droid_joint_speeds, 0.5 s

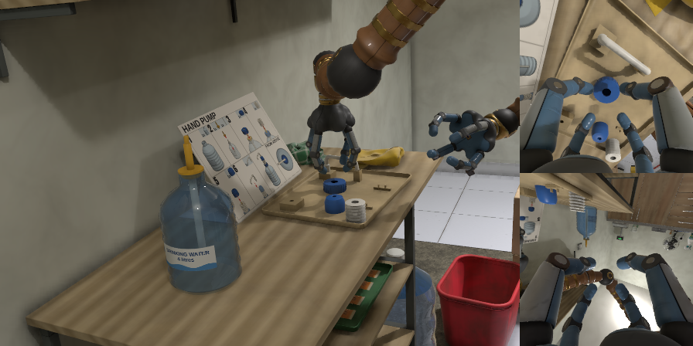R joints -64 -47 24 102 146 -48 172, 323 -61 165, 28 96 3, -76 20 62, 60, tips 0 -40 179, 40 0 179, 0 39 179, -40 0 179. L joints 13 43 -78 76 42 -88 139, 639 -59 83, 0 1 -100, -16 -99 -1, 72, tips 0 46 178, 45 0 177, 0 -45 177, -45 0 177. Torso joints 558. Camera -125 1329 615, 56 -76 -32, -82 -56 -10

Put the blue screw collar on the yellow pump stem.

[0.00, 0.00, 0.00, 0.00, 0.00, 0.00, 0.00, 0.70, 0.000, 0.000, 0.000, 0.000, 0.000, 0.000, 0.000, 0.000, 0.000, 0.000, 0.000, 0.000, 0.02, 0.06, -0.12, -0.03, 0.09, 0.10, -0.50, 0.58, 0.000, 0.010, 0.002, 0.011, 0.000, 0.004, 0.000, -0.011, 0.004, -0.013, 0.000, 0.005, -0.001]
